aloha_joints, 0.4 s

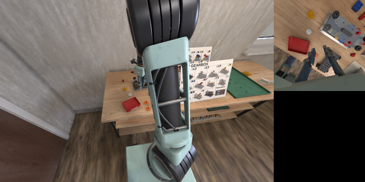R joints -31 22 -34 107 15 56 117, 483 24 121, 0 0 -100, 81 -59 0, 34. Torso joints 230. Base. Head -8 48. Camera -2 124 604, 66 -9 -74, -14 -99 0
[-0.542, 0.377, -0.597, 1.860, 0.254, 0.977, 2.035, 0.24, 0.230, 0.000, 0.000, 0.000, -0.138, 0.836]

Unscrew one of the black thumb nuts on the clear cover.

[-0.560, 0.480, -0.636, 1.703, 0.319, 1.064, 2.316, 0.24, 0.230, 0.000, 0.000, 0.000, -0.136, 0.834]
